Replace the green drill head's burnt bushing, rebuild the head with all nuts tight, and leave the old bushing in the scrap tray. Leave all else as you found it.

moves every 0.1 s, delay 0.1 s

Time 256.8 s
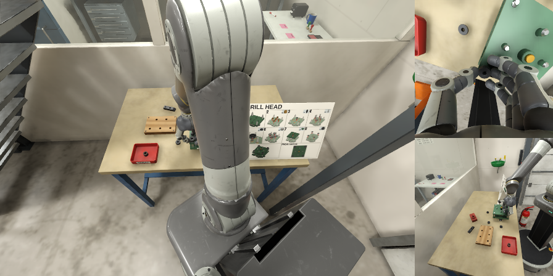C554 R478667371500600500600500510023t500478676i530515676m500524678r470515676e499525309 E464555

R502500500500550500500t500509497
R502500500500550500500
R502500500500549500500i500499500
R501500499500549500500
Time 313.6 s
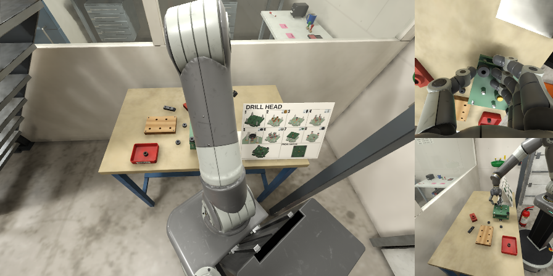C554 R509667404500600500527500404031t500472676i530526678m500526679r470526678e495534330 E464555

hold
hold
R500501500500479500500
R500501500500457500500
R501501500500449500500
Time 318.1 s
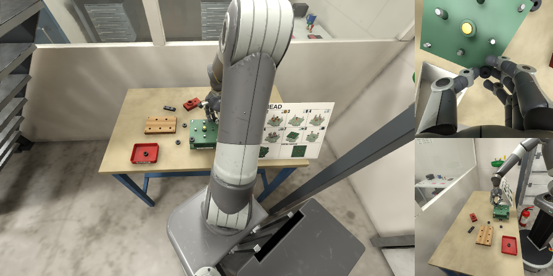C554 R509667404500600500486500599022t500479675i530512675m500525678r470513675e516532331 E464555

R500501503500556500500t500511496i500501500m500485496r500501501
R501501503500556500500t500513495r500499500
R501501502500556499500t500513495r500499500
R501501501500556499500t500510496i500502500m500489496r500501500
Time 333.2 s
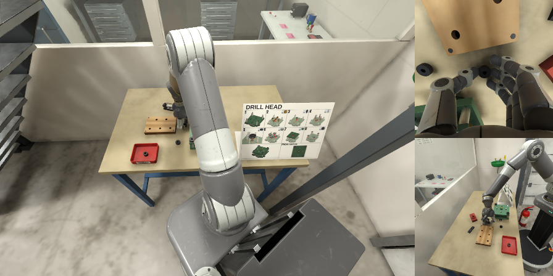C554 R463691415500600501522499598024t500477675i530519677m500525679r470518677e489550349 E464555

R500455499500499500500m500493498r500499500e510479480
R501453499500493500500e513479480
R503458498500484500500e514482482
R504471496500470500500e516487488
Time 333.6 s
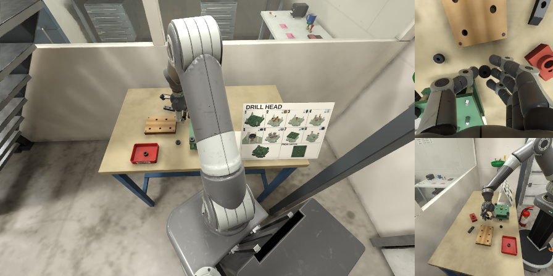C554 R464670414500600502510498599024t500478675i530519677m500525679r470517677e494541340 E464555

R507483494500458499500
R508490494499453499500
R508492494499451500500
R508494493500451500500
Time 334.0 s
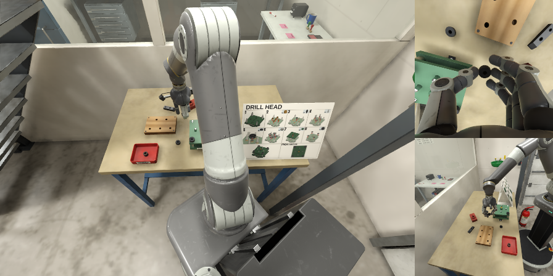C554 R467664412499600502444498583024t500478675i530519677m500525679r470517677e502537338 E464555

R508494494500451500500
R508493494500451500500
R508494493499452500500
R508494493499451500500
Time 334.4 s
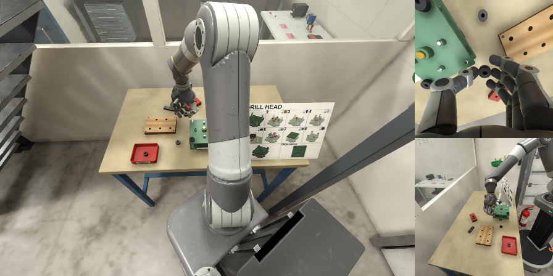C554 R470662409498600501405497531024t500478675i530519677m500525679r470517677e509536336 E464555

R508493494500451500500
R508493494500451500500
R508494493499451500500
R508494494499451500500e517501499
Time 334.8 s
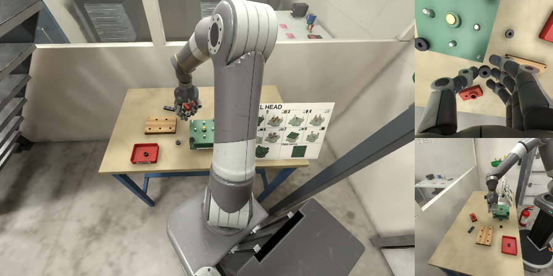C554 R474659406498600499410497457024t500478675i530519677m500525679r470517677e515535335 E464555

R507495494499453500500
R507496494500456500500
R505500496500467500500
R503503498499480500500
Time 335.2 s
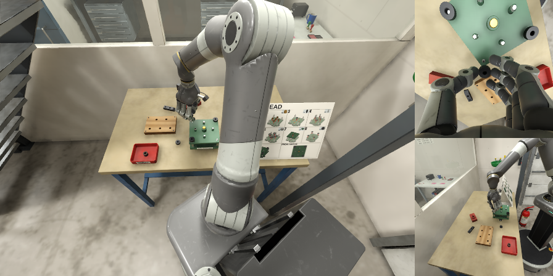C554 R477657404499600498458497409024t500478675i530519677m500525679r470517677e521535334 E464555

R501503499499491500500
hold
hold
hold
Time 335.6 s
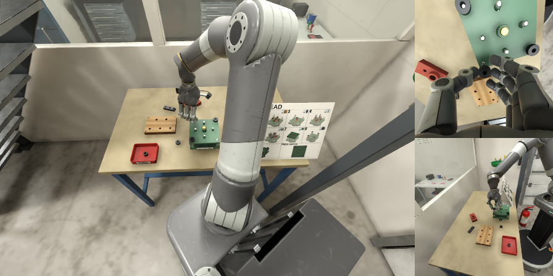C554 R477658403499600497469497405024t500478675i530519677m500525679r470517677e521535335 E464555

R500505500t500505499i500499500m500492497
R500510500m500491497r500499500
R500513501t500506498
R500514501i500499499
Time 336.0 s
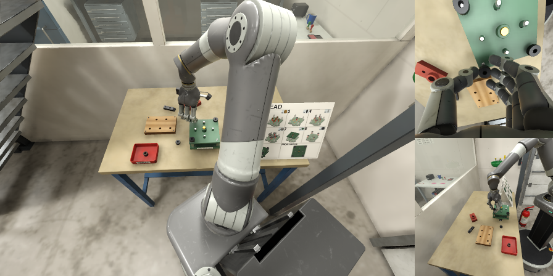C554 R477662403499600496469496405023t500477676i530518677m500524678r470516677e521537337 E464555

R500512500r500499500
R500509500
R500505500
R500503500
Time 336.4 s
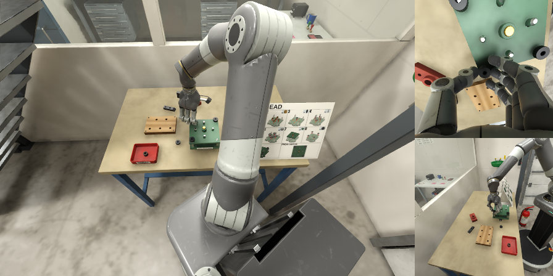C554 R477666403499600496469496405023t500477676i530517676m500524678r470515677e521538339 E464555

hold
R499501500501503500500
R500501500501522500500
R500501499502542499500
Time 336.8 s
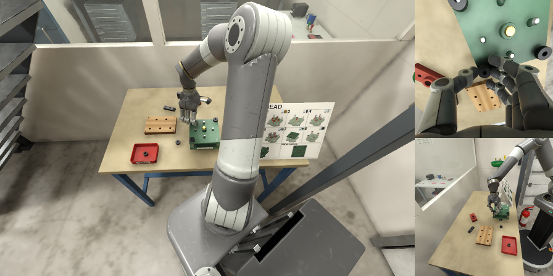C554 R477666404499600497456497410023t500478676i530517676m500524678r470515677e520538338 E464555

R500501499502550499500
R500501499501550499500
R500501500500551499500
R499501500500553499500
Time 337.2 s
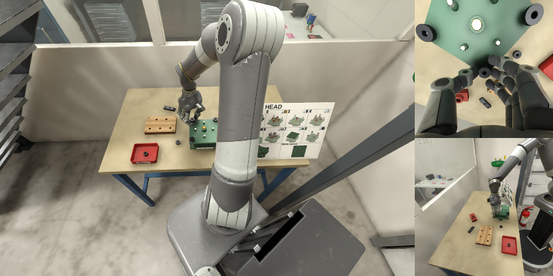C554 R478666403500600500406499467023t500477676i530517676m500524678r470515677e514535335 E464555

R499501500500553499500
R499501500500552500500
R499501500501552500500
R499501500500552500500
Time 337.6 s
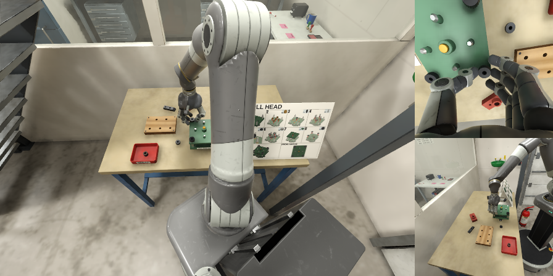C554 R477666403500600500411500545023t500477676i530517676m500523678r470515677e508534333 E464555

R499501500500551500500
R499501500500552500500e491499498
R499500500500552500500
R499501500500552500500
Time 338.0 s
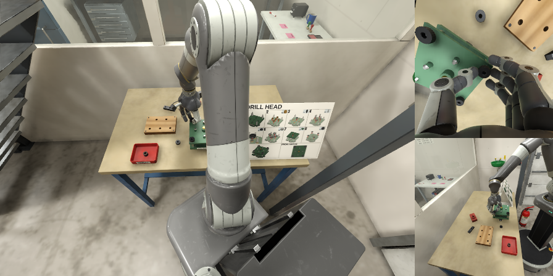C554 R477666403500600500461500592023t500477676i530517676m500523678r470515677e503534332 E464555

R499501501500552500500
R500501501500553500500
R500501501500554500500
R499501501500554500500
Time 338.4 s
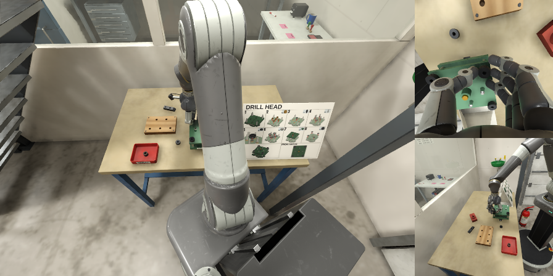C554 R477666403500600500540500592023t500477676i530517676m500523678r470515677e498533330 E464555

R500501501500554500500
R500501501500554500500
R500501501500554500500
R500501501500554500500
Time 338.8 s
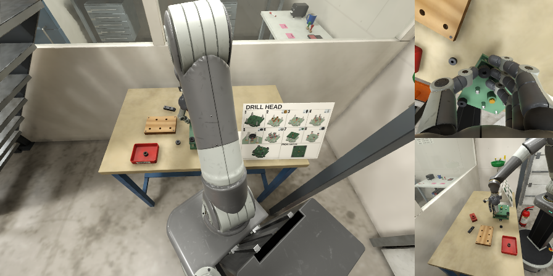C554 R477667403500600500595500532023t500477676i530517676m500523678r470515677e492534329 E464555

R500501501500554499500
R501501501500555499500e488502497
R501501500500555500500
R501501500500554500500
